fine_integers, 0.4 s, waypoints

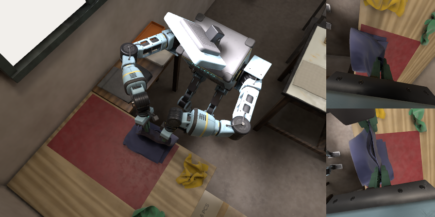R 616 -58 210, 24 29 -93, 95 12 28, 6. L 604 53 209, 28 -6 -96, 95 12 28, 5. Base. Camera 912 272 1364, -35 -26 -90, -60 80 0
61562,-5799,20978,-19971,-23389,-5945,620,60380,5285,20885,19236,21448,2157,506,0,0,0

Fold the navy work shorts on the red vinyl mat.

63034,-5516,19761,-19879,-23221,-5451,684,61761,5573,19684,19425,21689,1778,0,18,17,-2
